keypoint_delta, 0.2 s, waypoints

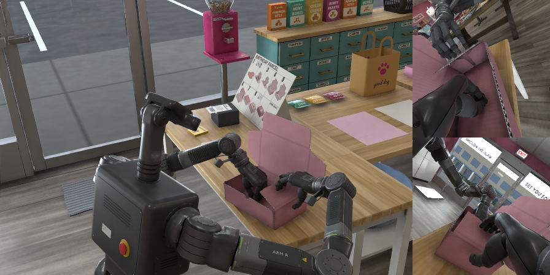R 223 880 1290, -33 86 38, -55 -50 67, 65, tips 15 7 125, 21 88 125, 4 88 125, -13 89 122, -27 89 109. L 122 962 1400, 1 100 -1, -81 1 59, 0, tips 13 -46 122, 21 -48 125, 5 -49 125, -12 -51 122, -28 -53 109. Base. Camera 1738, -2 45 89, 100 5 0

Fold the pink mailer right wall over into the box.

R490512512505499493508511491t500499500i500501500m500499500r500496500l500498500 L500514501497499501497500501t506473485i498517492m500508495r500499500l500500500 B500500500
